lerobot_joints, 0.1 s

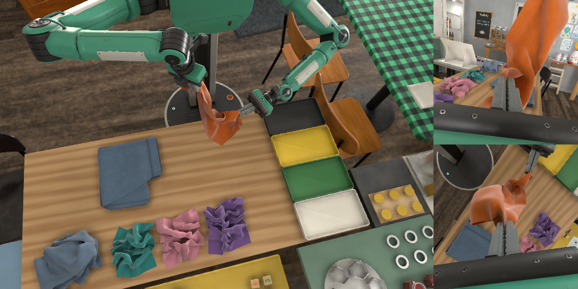R joints 113 47 -91 114 -63 86 -67, 483 -144 499, -4 23 -97, 69 71 14, 3. L joints 33 49 -66 115 -6 16 -126, 488 31 276, 29 -95 7, -96 -29 -1, 2. Torso joints 776. Base. Camera 1034 -239 1293, -39 13 -91, 25 97 3
{"right_j1.pos": 112.6, "right_j2.pos": 46.6, "right_j3.pos": -90.8, "right_j4.pos": 114.5, "right_j5.pos": -62.9, "right_j6.pos": 86.0, "right_j7.pos": -67.1, "right_grip.pos": 3, "left_j1.pos": 32.9, "left_j2.pos": 49.0, "left_j3.pos": -65.8, "left_j4.pos": 115.1, "left_j5.pos": -5.9, "left_j6.pos": 16.0, "left_j7.pos": -125.6, "left_grip.pos": 2, "t1.pos": 776.2, "forward.pos": 0.0, "left.pos": 0.0, "turn_left.pos": 0.0}

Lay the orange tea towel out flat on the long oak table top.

{"right_j1.pos": 111.1, "right_j2.pos": 50.1, "right_j3.pos": -91.7, "right_j4.pos": 117.2, "right_j5.pos": -64.9, "right_j6.pos": 82.3, "right_j7.pos": -61.0, "right_grip.pos": 3, "left_j1.pos": 45.2, "left_j2.pos": 53.3, "left_j3.pos": -75.5, "left_j4.pos": 117.5, "left_j5.pos": -7.3, "left_j6.pos": 14.4, "left_j7.pos": -117.3, "left_grip.pos": 3, "t1.pos": 776.1, "forward.pos": -0.1, "left.pos": 0.1, "turn_left.pos": 0.0}
